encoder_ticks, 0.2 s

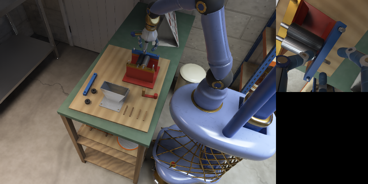R joints 0 20 -30 111 16 48 48, 453 -173 170, 7 -1 -100, 8 -100 1, 56, tips 0 -26 147, 35 22 147, -34 22 147. Torso joints 530. Base. Camera 216 706 938, 18 -59 -79, -93 -35 6
2044,2280,1710,3314,2226,2595,2593,56,0,-26,147,35,22,147,-34,22,147,530,0,0,2048

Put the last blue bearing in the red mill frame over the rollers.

2016,2275,1720,3276,2204,2631,2606,59,0,-32,147,35,20,147,-33,20,146,530,0,0,2048
